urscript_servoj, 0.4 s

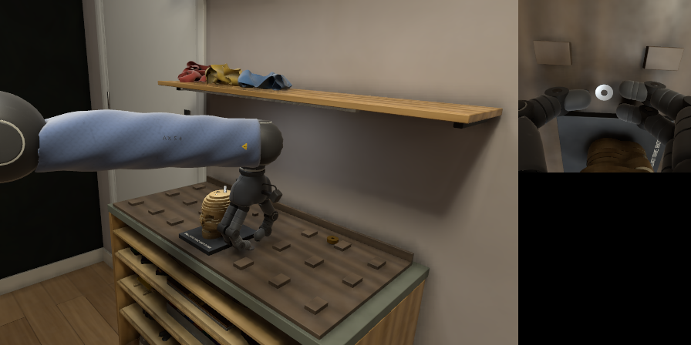R joints 39 18 17 47 -65 -87 -124, 896 -543 26, 1 0 -100, -96 27 -1, 30, tips 0 -27 158, 15 26 160, -15 25 160. Torso joints 946. Base. Camera 196 -954 441, 84 47 -28, 50 -86 4
servoj([0.6788, 0.3192, 0.2944, 0.8253, -1.1259, -1.5116, -2.1680])
rq_move(205)
set_thumb([0.000, -0.027, 0.158])
set_index([0.015, 0.026, 0.160])
set_middle([-0.015, 0.025, 0.160])
set_torso([0.946])
set_base([0.000, 0.000, 0.0000])

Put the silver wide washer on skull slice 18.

servoj([0.6723, 0.3323, 0.2576, 0.8103, -1.0952, -1.4667, -2.1796])
set_thumb([0.000, -0.027, 0.159])
set_base([0.000, 0.000, 0.0001])
